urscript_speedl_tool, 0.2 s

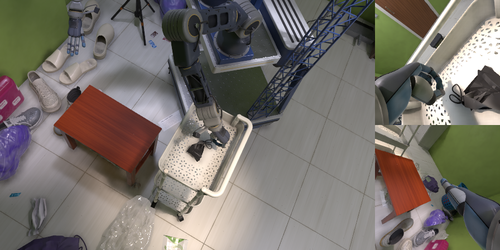R -307 1209 927, 1 99 -10, -8 -10 -99, 27, tips 47 87 62, 22 122 80, 4 131 84, -14 119 85. L 312 1186 466, -6 100 3, -89 -7 45, 0, tips 14 -34 90, 18 -42 91, 5 -37 54, -8 -36 48. Camera 1842, 14 90 41, 99 -16 0

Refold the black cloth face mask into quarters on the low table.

speedl(in_tool([0.000, 0.000, 0.000, 0.00, 0.00, 0.00]), a=5) # right
rq_move(171) # right
set_thumb([0.000, 0.000, 0.000]) # right
set_index([0.000, 0.000, 0.000]) # right
set_middle([0.000, 0.000, 0.000]) # right
set_ring([0.000, 0.000, 0.000]) # right
speedl(in_tool([0.019, -0.003, 0.057, 0.16, 0.02, 0.07]), a=5) # left
rq_move(255) # left
set_thumb([-0.005, 0.043, 0.010]) # left
set_index([-0.008, -0.051, 0.011]) # left
set_middle([0.000, 0.005, 0.029]) # left
set_ring([0.000, 0.004, 0.023]) # left
